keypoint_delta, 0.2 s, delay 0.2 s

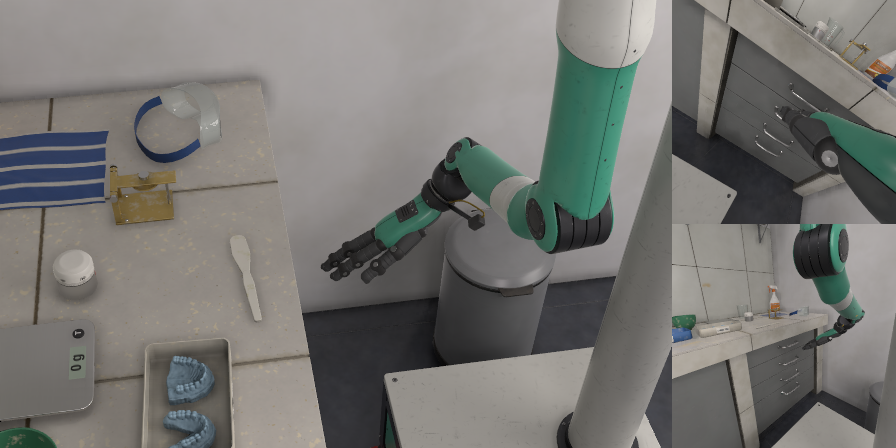R 128 1342 1240, 1 100 0, -99 1 -17, 35, tips 73 128 92, 38 177 120, 6 189 126. Camera 1927, 1 70 71, 100 -1 0

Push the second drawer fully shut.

done
